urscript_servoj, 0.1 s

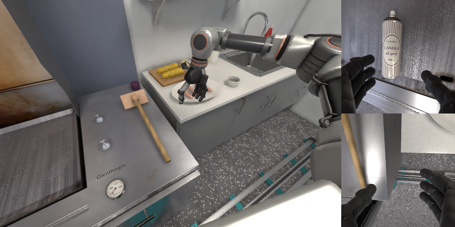R joints 105 46 -103 88 -72 85 -67, 559 -233 307, -5 13 -99, 30 -94 -14, 75, tips 0 -47 145, 23 45 147, 0 46 147, -23 46 147. L joints 111 101 -97 61 -116 77 -119, 324 929 272, 11 44 -89, 23 -88 -41, 80, tips 0 50 145, 23 -48 146, 0 -48 147, -23 -48 146. Torso joints 726. Base. Camera 128 -22 683, 68 -19 -71, -27 -96 0
servoj([1.8356, 0.7990, -1.8024, 1.5422, -1.2561, 1.4866, -1.1710]) # right
rq_move(103) # right
set_thumb([0.000, -0.047, 0.145]) # right
set_index([0.023, 0.045, 0.147]) # right
set_middle([0.000, 0.046, 0.147]) # right
set_ring([-0.023, 0.046, 0.147]) # right
servoj([1.9309, 1.7713, -1.6984, 1.0641, -2.0195, 1.3442, -2.0726]) # left
rq_move(94) # left
set_thumb([0.000, 0.050, 0.145]) # left
set_index([0.023, -0.048, 0.146]) # left
set_middle([0.000, -0.048, 0.147]) # left
set_ring([-0.023, -0.048, 0.146]) # left
set_torso([0.726])
set_base([0.000, 0.000, 0.0000])

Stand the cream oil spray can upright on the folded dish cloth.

servoj([1.8357, 0.7999, -1.8024, 1.5426, -1.2560, 1.4868, -1.1715]) # right
servoj([1.9101, 1.7302, -1.7478, 0.9051, -1.9535, 1.2373, -2.1611]) # left
set_ring([-0.023, -0.047, 0.146]) # left
set_base([0.000, 0.000, 0.0004])
